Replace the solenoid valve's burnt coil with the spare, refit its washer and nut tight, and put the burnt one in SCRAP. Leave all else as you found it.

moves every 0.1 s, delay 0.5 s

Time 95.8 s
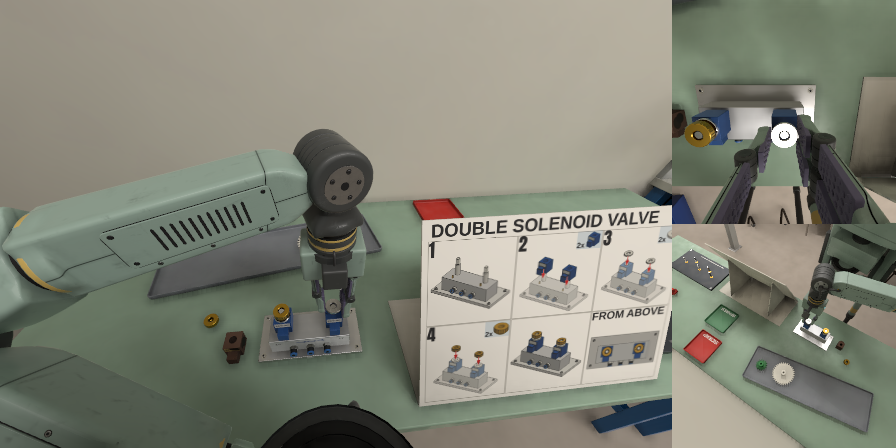C540 R498593307500600500600500509026e418546266

R500502500
hold
hold
R500501500500500500514
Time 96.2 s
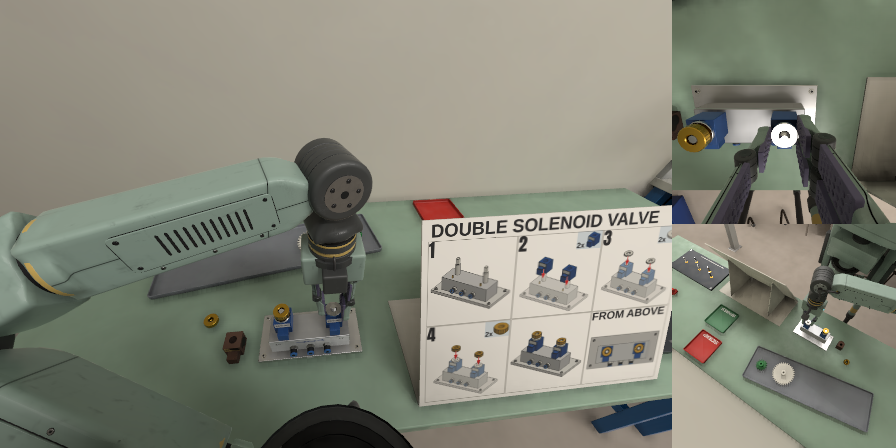C540 R498595307500600500600500509026e418547266

R500501500500500500510
hold
hold
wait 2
R500494500500500500504
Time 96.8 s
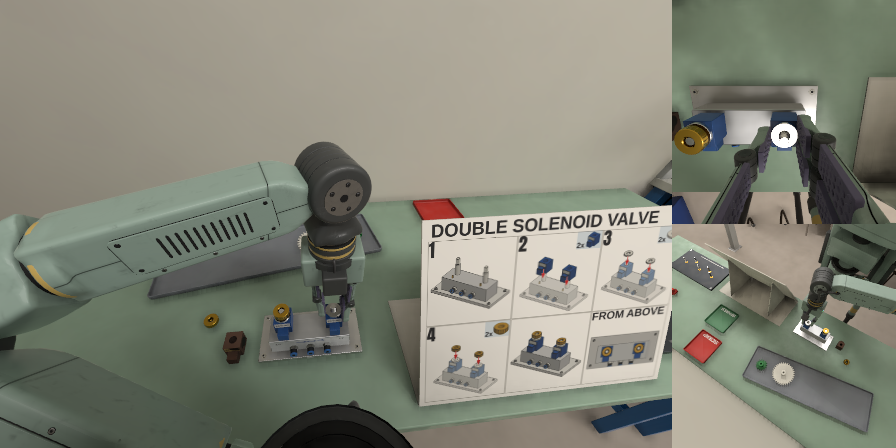C540 R498596307500600500600500509026e418547266

R500485500
R490481501
R471483502
R455489503
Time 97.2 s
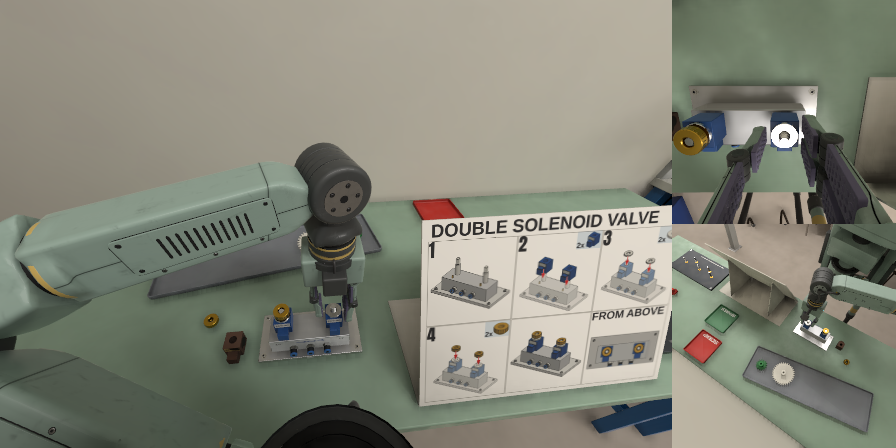C540 R498596307500600500600500509036e418547266

R448495504e490513458
R446499504e496502450
R446500503e501497453
R446501504e504494457
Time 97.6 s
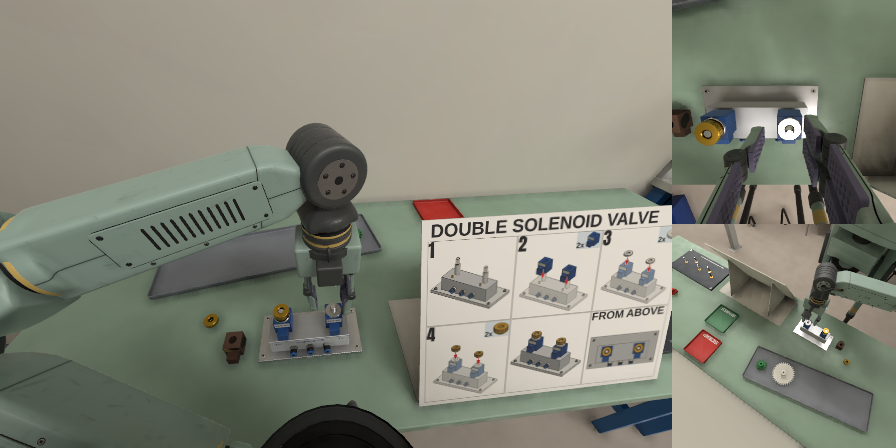C540 R492589308500600500600500509040e416548261

R444501504e503500466
R446504504e503502472
R447511504e504501476
R455522504e501508483
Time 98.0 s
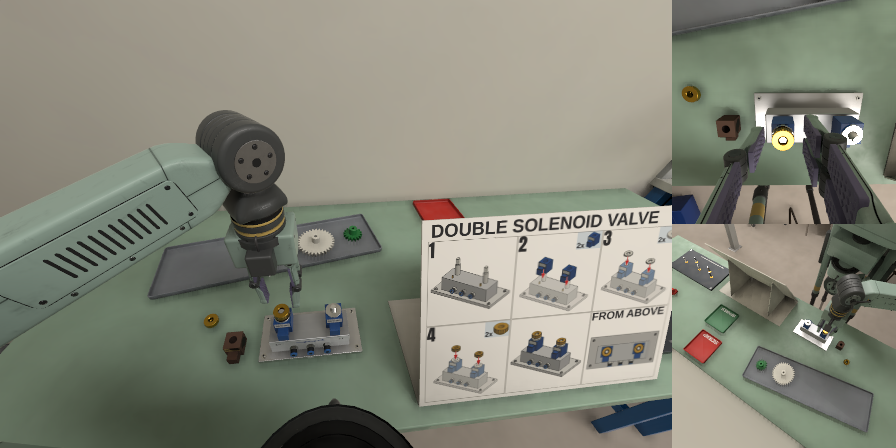C540 R472588309501600500600499509040e414552247

R465535503
R477539502
R490532501
R497521501
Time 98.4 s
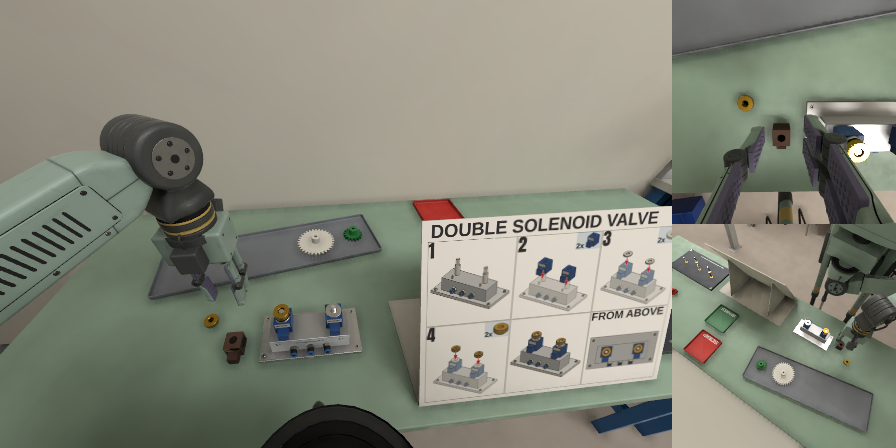C540 R449589311501600500600499509040e415552232

R499509500
hold
hold
hold
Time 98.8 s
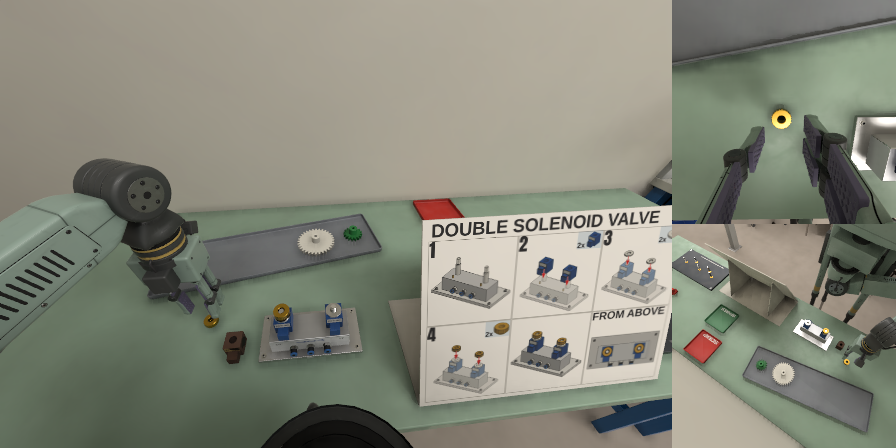C540 R436604312501600500600499509040e414560226

R500508501500500500496
R501516501
R501519500
R500516499500500500506
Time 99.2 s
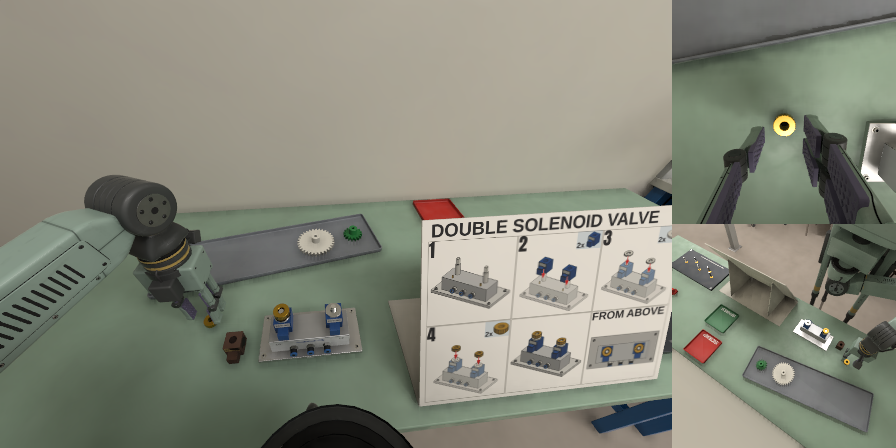C540 R435607312500600500600500509040e413561226

R500509500
R500503500
hold
R500500500500500500485
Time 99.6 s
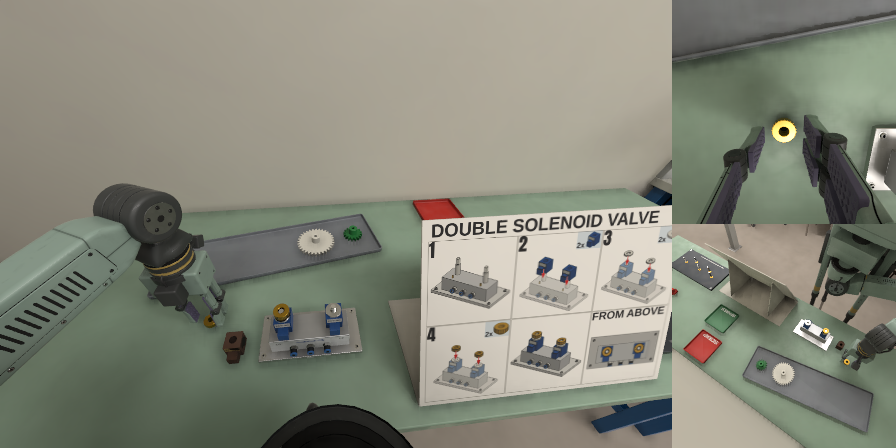C540 R436611312500600500600500509040e413563226

hold
hold
hold
hold
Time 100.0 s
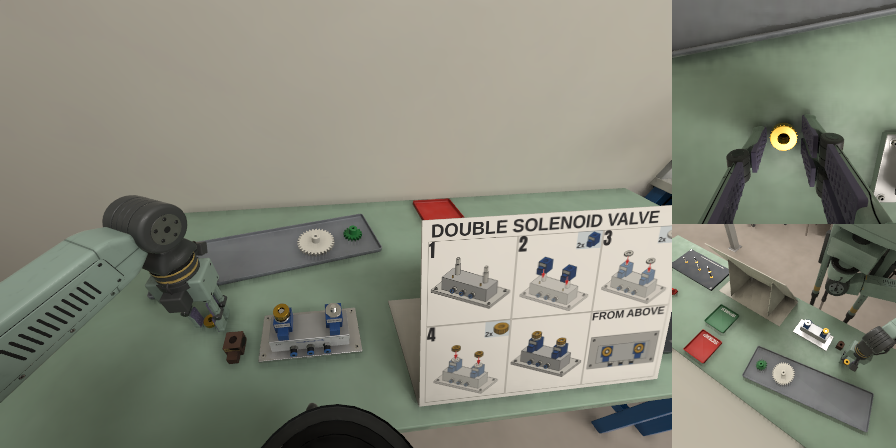C540 R436615312500600500600500509036e413565225

hold
hold
hold
R500495500
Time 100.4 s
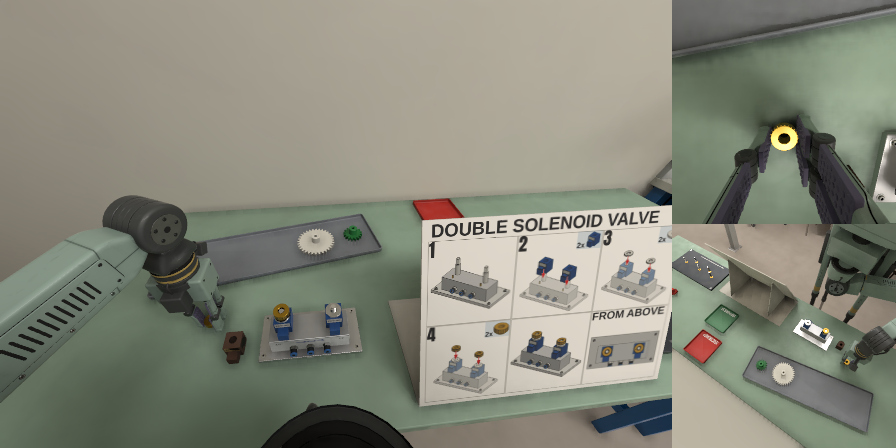C540 R436615312500600500600500509025e413565225

R500488500
R501474500500499500500
R504462500500497500500
R512455499500496500500
R521458498500495500500
R532465498499495500500
R541475497499494500500
